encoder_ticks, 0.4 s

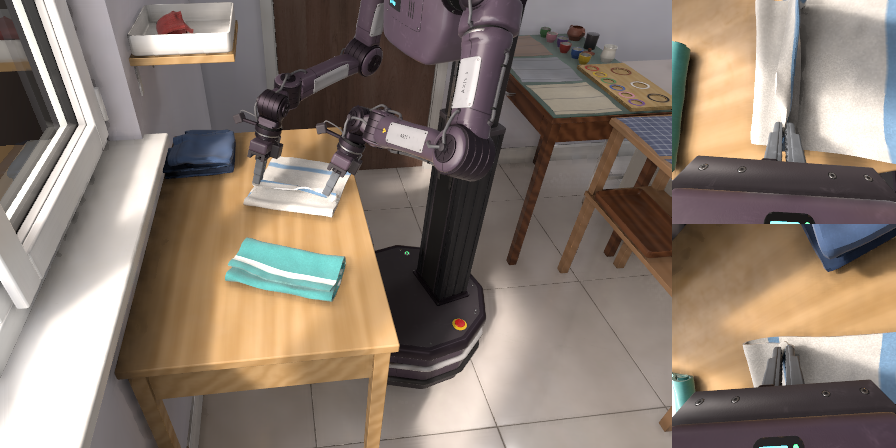R joints 2 11 -22 92 -23 -70 84, 484 -100 804, 31 8 -95, -57 -78 -25, 5. L joints 26 33 -91 109 4 -75 49, 325 21 803, 44 -3 -90, -57 -78 -26, 4. Torso joints 822. Base. Camera 707 1032 1577, -29 -72 -64, -93 37 0
2071,2170,1795,3098,1787,1252,3008,5,2342,2422,1015,3289,2089,1199,2600,4,822,0,0,2048

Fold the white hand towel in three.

2083,2154,1792,3111,1788,1221,3009,6,2320,2443,1064,3323,2063,1184,2585,0,822,0,0,2048
